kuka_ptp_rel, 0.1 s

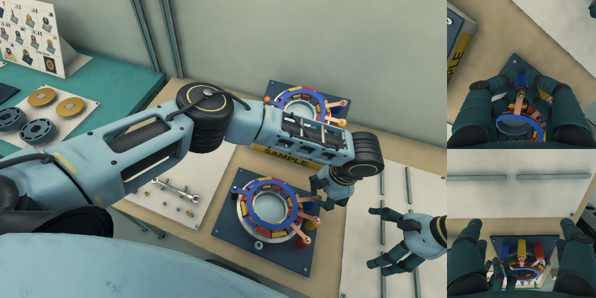R joints 81 86 -106 123 -92 60 36, 351 -291 987, 0 26 -97, -100 1 0, 112, tips 19 -66 132, 19 66 131, -19 66 131, -19 -66 131. L joints 77 -13 -101 64 80 -73 116, 421 -152 973, 5 -7 -100, -80 -59 0, 9, tips 18 13 131, 19 -12 131, -19 -14 132, -19 13 132. Torso joints 842. Base. Camera 119 23 1529, 51 21 -83, 38 -93 0

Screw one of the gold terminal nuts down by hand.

L: PTP_REL {A1 -0.07, A2 -0.08, A3 0.12, A4 -0.18, A5 0.26, A6 -0.05, A7 -4.29}
